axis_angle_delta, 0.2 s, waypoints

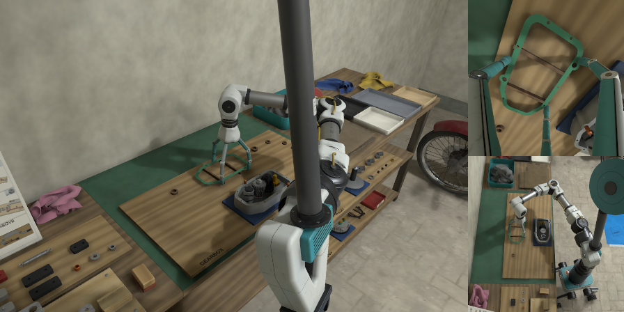R 512 -381 30, 0 0 -100, -97 23 0, 155, tips 0 -88 200, 71 42 201, -71 42 200. Base. Camera -107 584 872, 43 -70 -56, -84 -54 3

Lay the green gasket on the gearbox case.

position: 0.0 -0.1 0.2; gripper: 14.0; thumb: 0.0 1.0 0.2; index: -0.2 -0.7 0.1; middle: 0.3 -0.8 0.1
base: 0.0 0.0 0.0
